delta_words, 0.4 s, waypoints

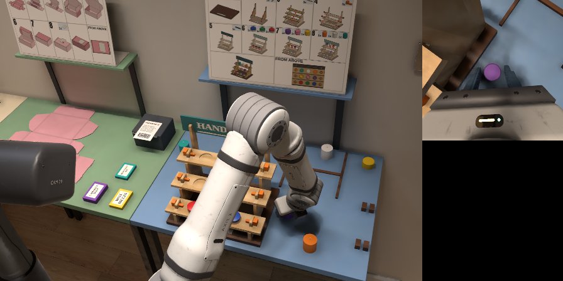R 120 1068 870, -15 88 44, 95 0 32, 52. Base. Camera 1090, -7 66 75, 99 11 0

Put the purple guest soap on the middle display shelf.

R right 0 close 41 B500500500
